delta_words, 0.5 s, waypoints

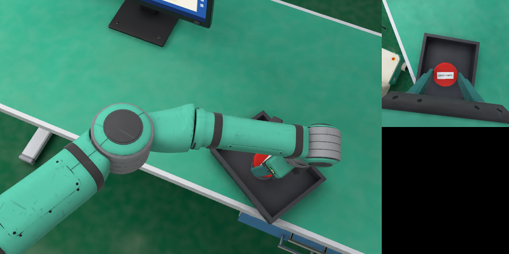R 234 954 342, -16 96 21, 79 0 61, 77. Camera 1806, 3 91 42, 100 -3 0

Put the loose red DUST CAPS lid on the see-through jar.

R left 7 down 5 away 7 tipnear 10 tipright 8 close 10
